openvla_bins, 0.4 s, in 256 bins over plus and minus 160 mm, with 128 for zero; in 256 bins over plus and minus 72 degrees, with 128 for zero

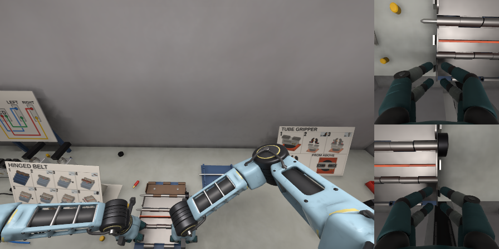R -13 437 532, -1 76 65, 100 1 0, 13, tips 19 -14 131, 19 14 131, -19 14 131, -19 -15 131. L -210 435 533, 1 77 64, 100 -1 -1, 14, tips 19 16 131, 19 -14 131, -19 -13 131, -19 15 131. Base. Camera 770, 0 -75 -66

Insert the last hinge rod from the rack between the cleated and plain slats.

128 123 124 128 128 128 30 128 128 128 128 128 128 128 128 128 128 128 128 128 123 124 128 128 128 32 128 128 128 128 128 128 128 128 128 128 128 128 128 128 128
